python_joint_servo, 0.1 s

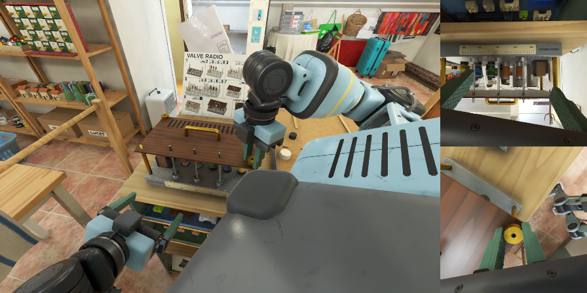R joints -10 83 56 141 102 -107 -21, 285 -388 1007, 1 0 -100, -94 35 -1, 25. L joints 107 15 -98 117 -156 40 -130, 411 -170 954, 33 -83 -45, 94 26 20, 110. Torso joints 411. Base. Head -55 40. Camera 160 -70 1326, 44 -63 -64, -82 -57 0
right.servo_j([-0.167, 1.447, 0.977, 2.467, 1.780, -1.862, -0.374])
right.gripper.move(0.025)
left.servo_j([1.860, 0.253, -1.714, 2.039, -2.728, 0.698, -2.268])
left.gripper.move(0.110)
torso.move(0.411)
base.move(0.000, 0.000, 0.000)
head.move(-0.960, 0.697)

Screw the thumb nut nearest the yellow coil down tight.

right.servo_j([-0.161, 1.448, 0.971, 2.468, 1.779, -1.863, -0.024])
right.gripper.move(0.022)
head.move(-0.958, 0.697)
